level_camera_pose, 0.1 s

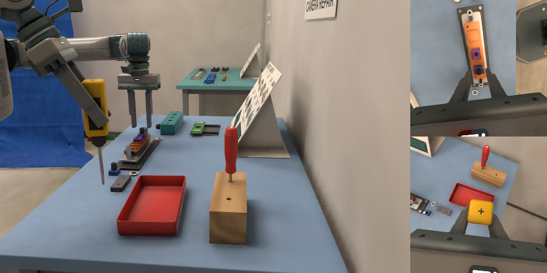R -205 170 687, 51 85 9, 16 0 -99, 42. L -213 310 1149, 0 100 0, -99 0 10, 40. Camera 402, 0 30 96, 100 0 0
R449542422551585509516500401042 L447577537500600500401500510040

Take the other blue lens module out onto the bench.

R449542422551585509516500401032 L447584537500600500401500510040
